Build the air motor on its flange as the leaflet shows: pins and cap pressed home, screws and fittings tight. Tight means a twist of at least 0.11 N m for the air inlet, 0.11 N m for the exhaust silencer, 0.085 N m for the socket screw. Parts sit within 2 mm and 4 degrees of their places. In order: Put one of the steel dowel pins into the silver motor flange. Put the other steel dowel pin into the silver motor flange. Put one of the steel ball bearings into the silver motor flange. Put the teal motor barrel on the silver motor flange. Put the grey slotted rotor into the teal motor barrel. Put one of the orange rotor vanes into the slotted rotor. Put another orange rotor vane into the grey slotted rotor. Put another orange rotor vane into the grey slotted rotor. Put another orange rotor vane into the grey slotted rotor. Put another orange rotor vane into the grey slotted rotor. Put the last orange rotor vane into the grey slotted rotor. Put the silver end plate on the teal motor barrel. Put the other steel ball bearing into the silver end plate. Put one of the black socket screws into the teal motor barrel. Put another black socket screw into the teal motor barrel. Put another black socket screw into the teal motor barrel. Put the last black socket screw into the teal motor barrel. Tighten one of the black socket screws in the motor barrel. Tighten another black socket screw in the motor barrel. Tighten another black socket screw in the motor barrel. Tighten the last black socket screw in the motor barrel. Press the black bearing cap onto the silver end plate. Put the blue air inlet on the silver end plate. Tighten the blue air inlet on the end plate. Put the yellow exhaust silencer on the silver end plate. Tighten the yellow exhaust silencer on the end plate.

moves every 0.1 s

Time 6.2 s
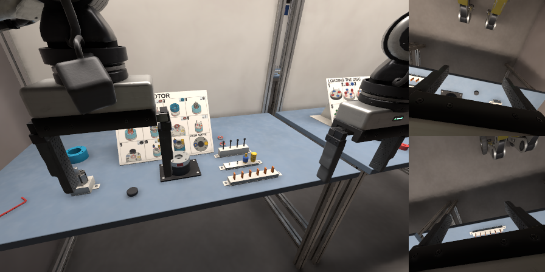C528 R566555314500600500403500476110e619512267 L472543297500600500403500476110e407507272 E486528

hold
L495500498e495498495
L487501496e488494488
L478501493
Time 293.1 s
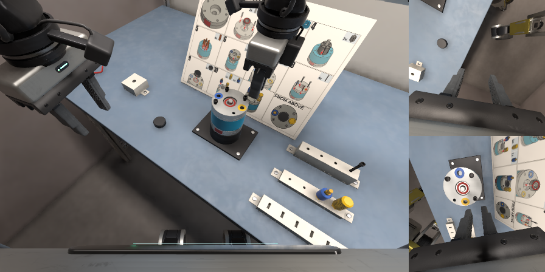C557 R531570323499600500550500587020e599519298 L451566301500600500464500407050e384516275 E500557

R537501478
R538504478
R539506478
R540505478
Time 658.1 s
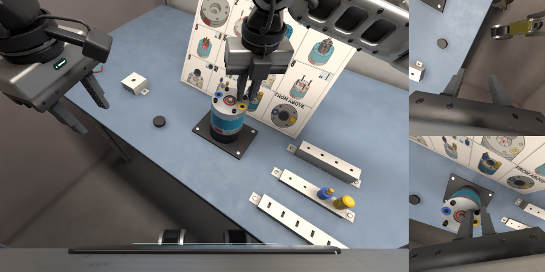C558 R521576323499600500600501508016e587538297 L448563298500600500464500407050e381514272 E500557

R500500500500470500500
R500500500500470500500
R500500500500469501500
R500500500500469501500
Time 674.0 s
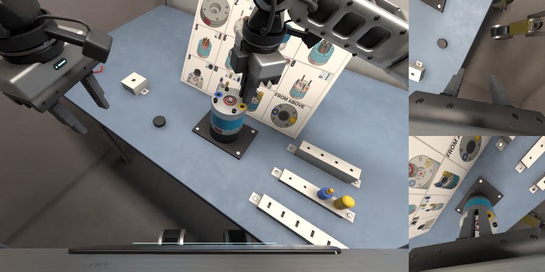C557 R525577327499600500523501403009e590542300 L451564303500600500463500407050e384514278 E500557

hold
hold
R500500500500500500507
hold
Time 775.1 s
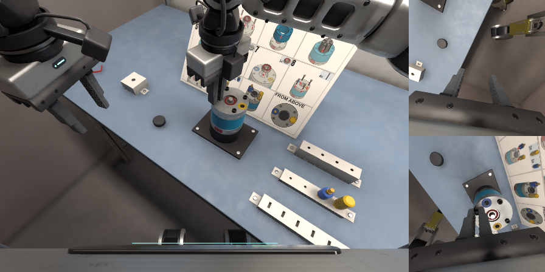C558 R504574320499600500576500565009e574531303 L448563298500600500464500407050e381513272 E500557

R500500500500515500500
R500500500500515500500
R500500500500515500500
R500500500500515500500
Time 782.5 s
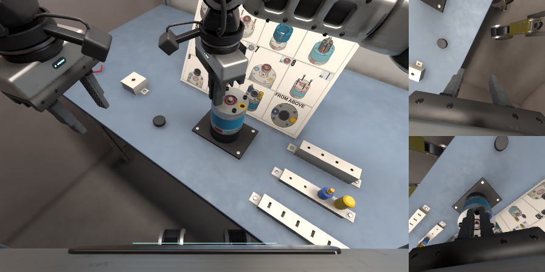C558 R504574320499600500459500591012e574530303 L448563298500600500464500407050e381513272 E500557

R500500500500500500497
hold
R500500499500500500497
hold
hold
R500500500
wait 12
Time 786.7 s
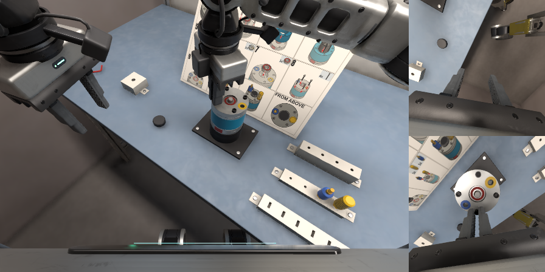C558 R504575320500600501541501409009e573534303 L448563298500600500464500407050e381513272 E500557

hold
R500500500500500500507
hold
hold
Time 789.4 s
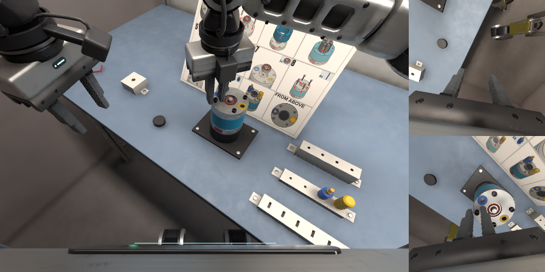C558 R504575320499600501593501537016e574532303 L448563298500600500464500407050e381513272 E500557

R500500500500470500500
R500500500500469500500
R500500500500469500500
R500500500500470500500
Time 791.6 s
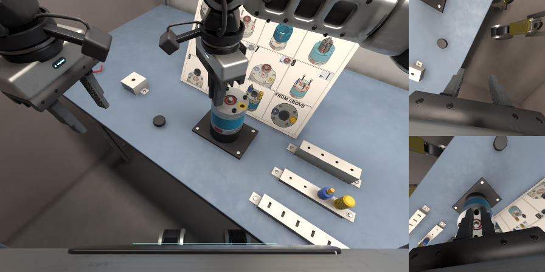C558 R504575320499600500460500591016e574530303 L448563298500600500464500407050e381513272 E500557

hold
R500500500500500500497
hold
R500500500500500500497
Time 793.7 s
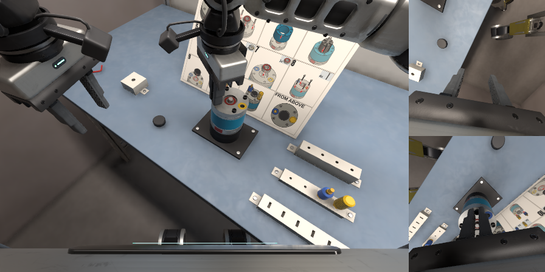C558 R504575320499600500470500595009e574530303 L448563298500600500464500407050e381513272 E500557

R500500500500536500500
R500500500500539500500
R499500500500539500500
R499500500500539500500
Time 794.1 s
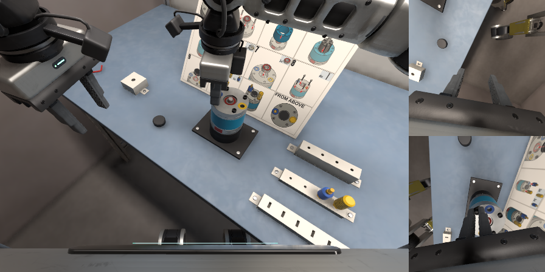C557 R508575324499600500529500596009e577531307 L452563303500600500463500407050e384514278 E500557

R499500500500539500500
R500500500500539500500
R500500500500539501500
R500500500500540501500
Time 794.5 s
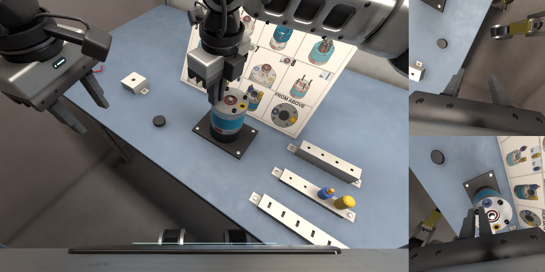C558 R504575320499600501577500564009e574531303 L448563298500600500464500407050e381513272 E500557

R500500500500540500500
R500500500500539500500
R500500500500539500500
R500500500500539500500
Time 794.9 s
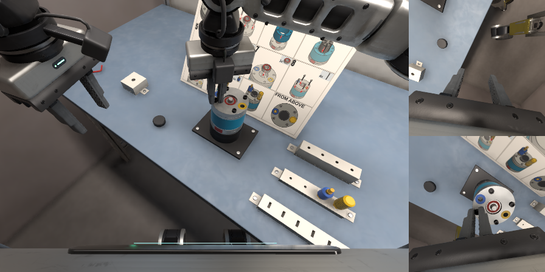C558 R504575320500600501600500510009e574532303 L448563298500600500464500407050e381513272 E500557

R500500500500539500500
R500500500500539500500
R500500500500539501500
R500500500500540501500
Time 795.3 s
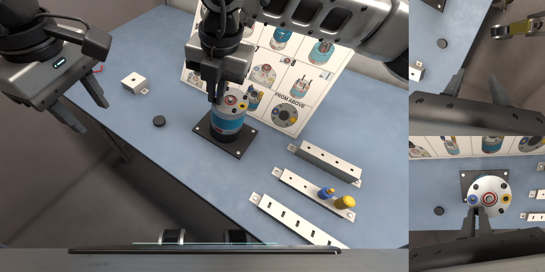C558 R504575320500600501588501452009e574533303 L448563298500600500464500407050e381513272 E500557

R500500500499540500500
R500500500499539500500
R500500500500539500500
R500500500500530500500
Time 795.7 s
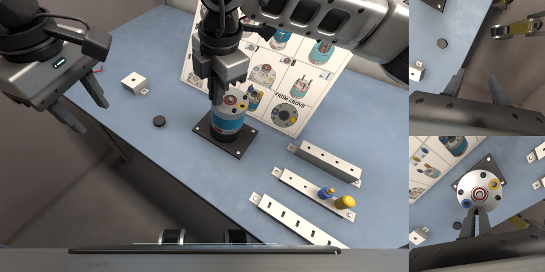C558 R504575320500600501547501412009e573534303 L448563298500600500464500407050e381513272 E500557

R500500500500514500500
hold
hold
R500500500500500500507
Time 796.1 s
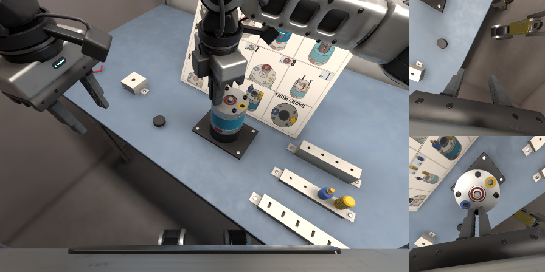C558 R504575320500600501541501409009e573534303 L448563298500600500464500407050e381513272 E500557

hold
hold
hold
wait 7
R500500500500493500500
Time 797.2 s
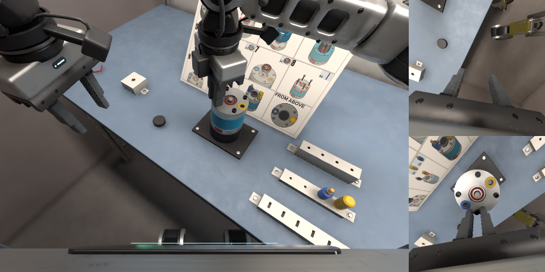C558 R504575320500600501542501409016e573534303 L448563298500600500464500407050e381513272 E500557

R500500500500481500500
R500500500500472500500
R500500500500470500500
R500500500500470500500
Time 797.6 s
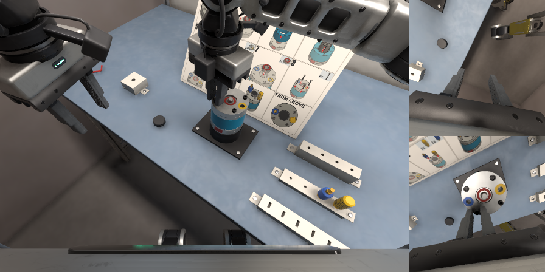C558 R504575320500600501574501433016e573533303 L448563298500600500464500407050e381513272 E500557

R500500500500469500500
R501500500500469500500
R501500500500470500500
R500500500500470500500
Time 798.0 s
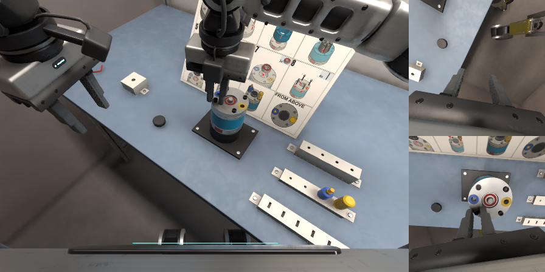C558 R504575320500600501597501474016e574533303 L448563298500600500464500407050e381513272 E500557

R500500500500469500500
R500500500500469500500
R500500500501470500500
R499500500501470500500
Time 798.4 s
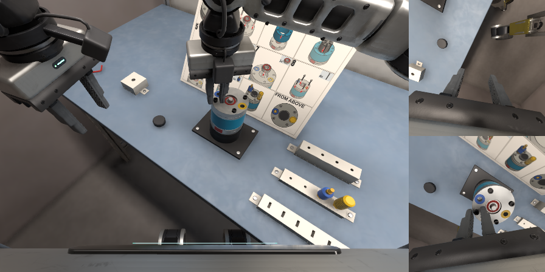C558 R504575320499600501598500520016e574532303 L448563298500600500464500407050e381513272 E500557

R499500501500470500500
R500500501500470500500
R500500500500469500500
R500500499500469500500
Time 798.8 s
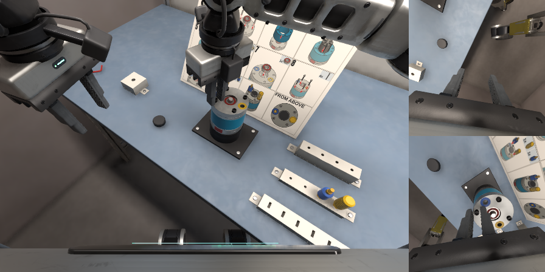C558 R504575320499600501578500562016e574531303 L448563298500600500464500407050e381513272 E500557

R499500500500470500500
R500500500500470500500
R500500499500470500500
R500500499500470500500
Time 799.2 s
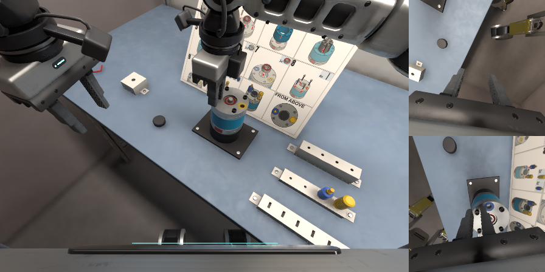C558 R504575320499600500543500590016e574531303 L448563298500600500464500407050e381513272 E500557

R500500500500469500500
R501500500500469500500
R501500500500470500500
R500500500500470500500
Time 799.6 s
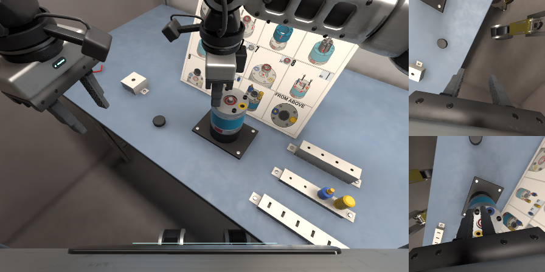C558 R504575320499600500497500600016e574531303 L448563298500600500464500407050e381513272 E500557

R500500501500470500500
R500500500500469500500
R499500500501476500500
R499500500501489500500
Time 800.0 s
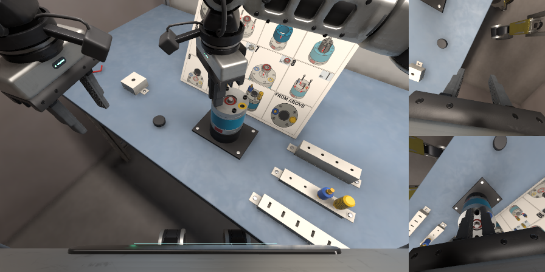C558 R504575320499600500460499592016e574530303 L448563298500600500464500407050e381513272 E500557

hold
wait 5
R500500500500500500496
hold
R500500500500500500497
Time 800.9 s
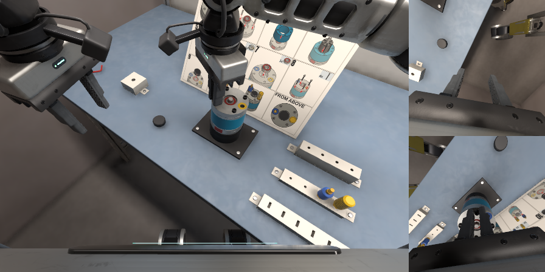C558 R504575320499600500459499591012e574530303 L448563298500600500464500407050e381513272 E500557

hold
R500500500500500500497
hold
hold
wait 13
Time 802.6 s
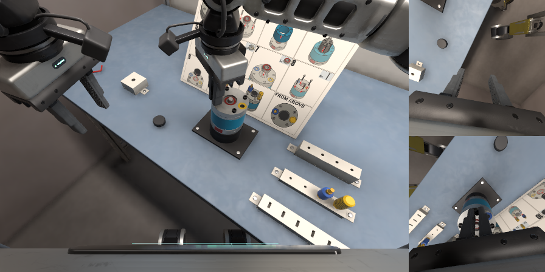C558 R504575320499600500459499591009e574530303 L448563298500600500464500407050e381513272 E500557

R500500500500509500500
R500500501499525500500
R500500501499536500500
R500500501500539500500
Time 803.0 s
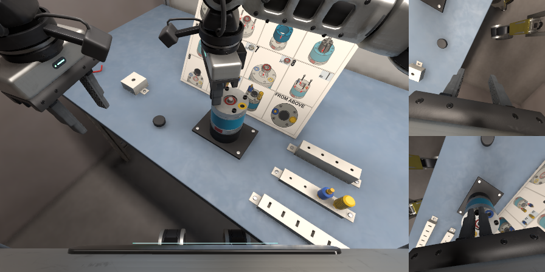C557 R508575324499600499492500600009e577531307 L451563303500600500463500407050e384514278 E500557

R500500500501539500500
R500500500500539500500
R500500500500539500500
R500500500500539500500
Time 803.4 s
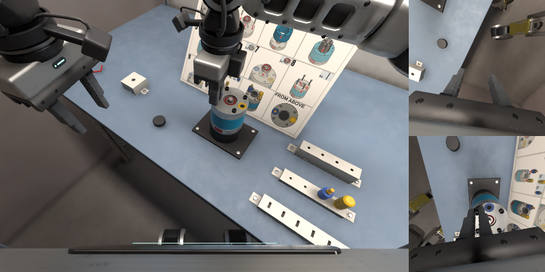C558 R504575320499600500548500588009e574531303 L448563298500600500464500407050e381513272 E500557

R500500500500539500500
R500500500500539500500
R500500500500540500500
R500500500500540500500
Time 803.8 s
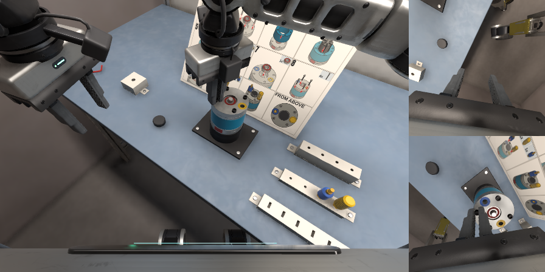C558 R504575320499600501589500545009e574532303 L448563298500600500464500407050e381513272 E500557

R500500500500539500500
R500500500500539500500
R500500500500539500500
R500500500500539501500
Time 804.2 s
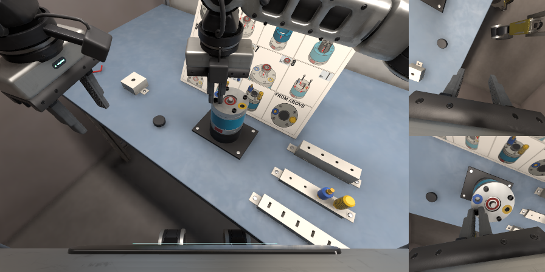C558 R504575320500600501599500487009e573532303 L448563298500600500464500407050e381513272 E500557

R500500500500539501500
R500500500500539500500
R500500500500540500500
R500500500500540500500
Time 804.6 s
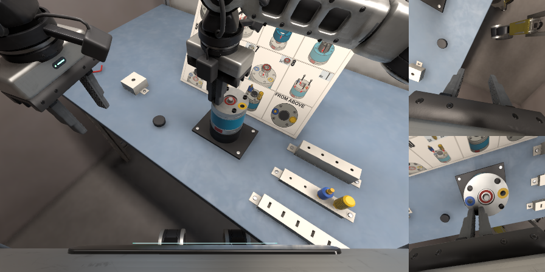C557 R508575324500600501574501433009e577534307 L451563303500600500463500407050e384514278 E500557

R500500500500539500500
R500500500500530500500
R500500500500514500500
hold
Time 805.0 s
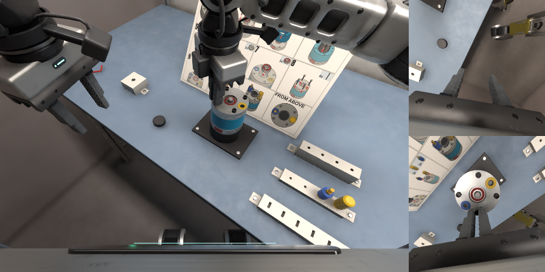C557 R508575324501600501540501408009e576534307 L451563303500600500463500407050e384514278 E500557

hold
R500500500500500500507
hold
hold
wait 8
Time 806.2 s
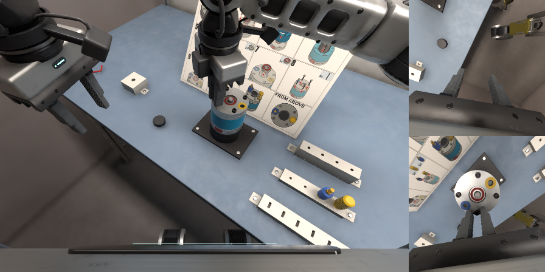C558 R504575320501600501541501409016e573534303 L448563298500600500464500407050e381513272 E500557

R500500500500493500500
R500500500500481500500
R500500500500472500500
R500500500500470500500
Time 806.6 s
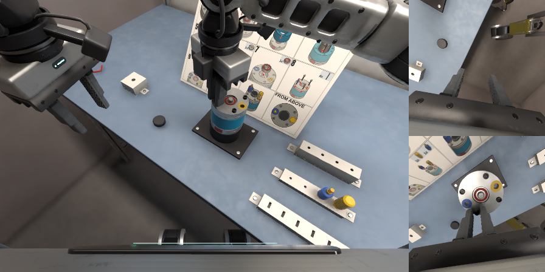C558 R504575320500600501562501422016e573533303 L448563298500600500464500407050e381513272 E500557

R500500500500470500500
R500500500500469500500
R500500500500469500500
R500500500500470500500
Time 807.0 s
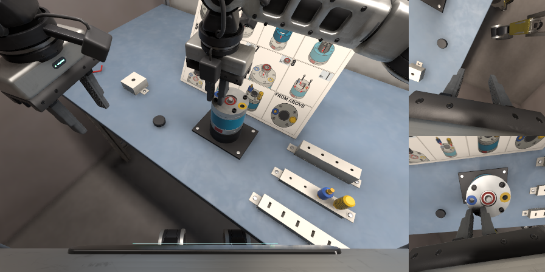C558 R504575320500600501591501458016e574533303 L448563298500600500464500407050e381513272 E500557

R499500500500470500500
R499500499500469500500
R500500499500469500500
R500500500500470500500
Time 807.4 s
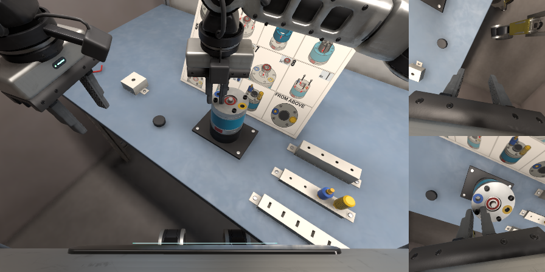C558 R504575320499600501600501503016e574532303 L448563298500600500464500407050e381513272 E500557

R500500501500470500500
R500500500501470500500
R500500500501470500500
R500500500500469500500
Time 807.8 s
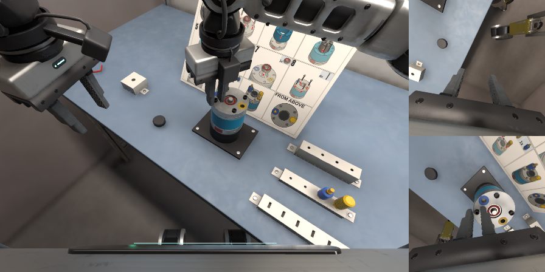C558 R504575320499600502588500547016e574532303 L448563298500600500464500407050e381513272 E500557

R500500501500469500500
R500500501500470500500
R500500500500470500500
R500500499500470500500
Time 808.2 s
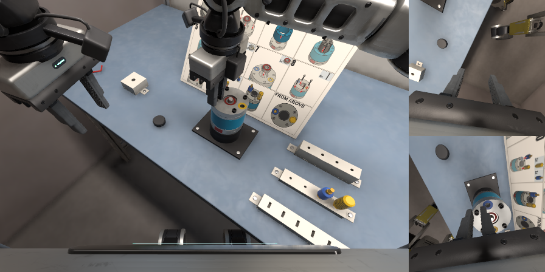C558 R504575320498600501557500582016e574531303 L448563298500600500464500407050e381513272 E500557

R500500499500470500500
R500500500500469500500
R500500500500469500500
R500500500500470500500
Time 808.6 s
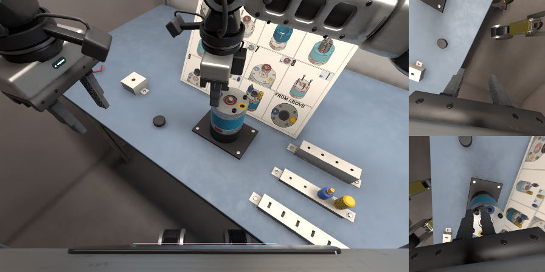C558 R504575320498600500514500599016e575531303 L448563298500600500464500407050e381513272 E500557

R500500500500470500500
R500500500500470500500
R500500500500470500500
R500500500500476500500
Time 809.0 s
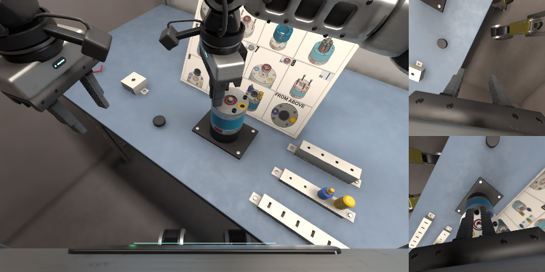C558 R504575320499600499469500595016e574530303 L448563298500600500464500407050e381513272 E500557

R500500500500488500500
hold
hold
hold
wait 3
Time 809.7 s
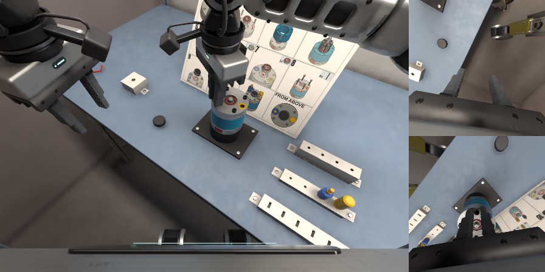C558 R504575320499600499459500591016e574530303 L448563298500600500464500407050e381513272 E500557

R500500500500500500496
hold
R500500500500500500497
hold
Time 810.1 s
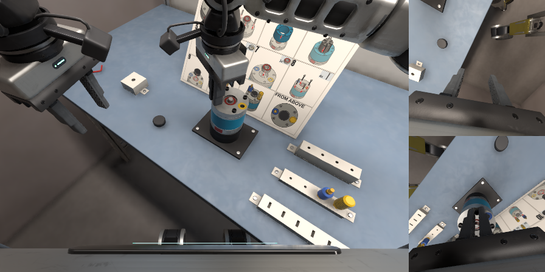C558 R504575320499600499459500591009e574530303 L448563298500600500464500407050e381513272 E500557

R500500500500500500497
hold
hold
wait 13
R500500500500509500500
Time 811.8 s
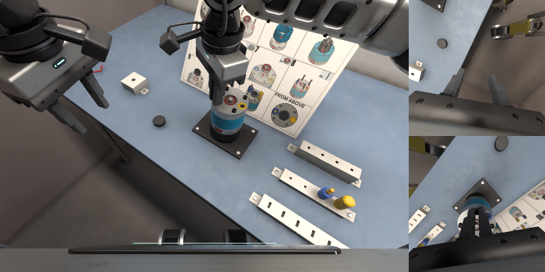C558 R504575320499600499461500592009e574530303 L448563298500600500464500407050e381513272 E500557

R500500500500525500500
R500500500500536500500
R500500500500539500500
R500500500500539500500
